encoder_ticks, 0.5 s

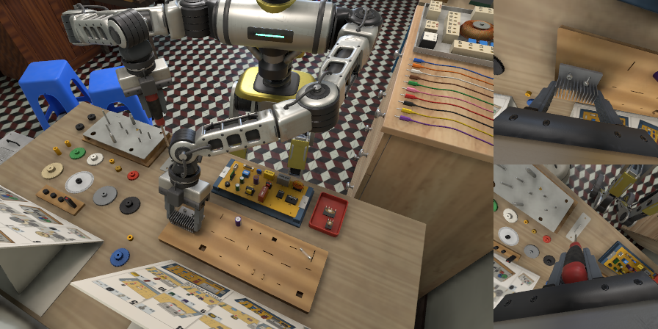R joints 92 66 -71 127 -76 106 -154, 328 -249 187, 0 0 -100, -61 79 0, 29. L joints 85 -11 -100 57 73 -70 61, 529 -127 26, 33 -7 -94, 21 98 0, 69. Torso joints 364. Base. Camera 838 124 673, -61 -17 -77, -24 97 -2
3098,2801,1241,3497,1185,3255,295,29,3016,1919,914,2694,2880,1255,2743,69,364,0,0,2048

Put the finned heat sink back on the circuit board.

3098,2800,1241,3497,1185,3256,295,0,3032,1926,928,2709,2886,1237,2743,59,364,0,0,2048
